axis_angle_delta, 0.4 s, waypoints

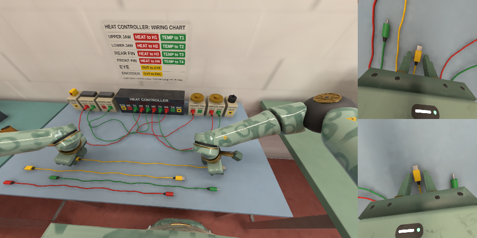R 348 -158 15, 1 -42 -91, -100 0 -1, 30. L 351 484 15, 2 43 -90, 100 0 2, 30. Base. Camera 141 5 535, 68 4 -73, 6 -100 0

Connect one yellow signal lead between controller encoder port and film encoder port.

right position: 0.0 0.0 0.0; gripper: 0.0
left position: 0.0 0.0 -0.1; gripper: 0.0
base: 0.0 0.0 0.0
